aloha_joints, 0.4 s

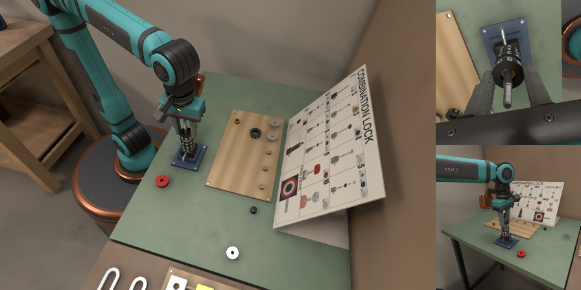R joints 44 -19 116 0 83 -115, 345 -278 120, 0 0 -100, -94 34 0, 37. Camera 406 -769 655, 4 63 -78, 100 -6 0
[0.775, -0.337, 2.030, 0.000, 1.446, -2.002, 0.34]

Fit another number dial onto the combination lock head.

[0.775, -0.337, 2.043, 0.000, 1.433, -2.002, 0.46]
